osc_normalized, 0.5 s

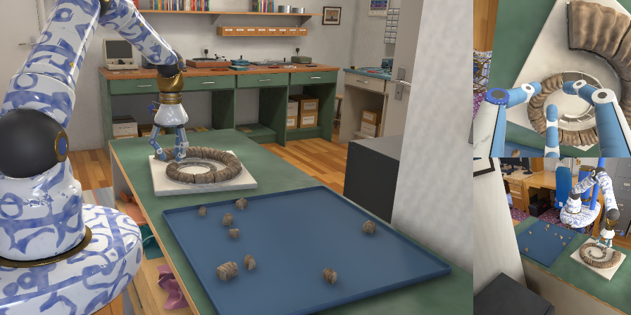R 409 427 63, 0 0 -100, 99 -13 0, 36, tips 0 -26 146, 23 13 147, -23 13 147. Base. Camera 107 -688 441, 39 86 -32, 91 -40 2

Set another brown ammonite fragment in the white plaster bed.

[0.097, 0.024, 0.186, 0.000, 0.000, 0.000, 0.43, 0.000, -0.013, 0.000, 0.015, 0.010, 0.002, -0.013, 0.006, 0.000, 0.000, 0.000, 0.000]
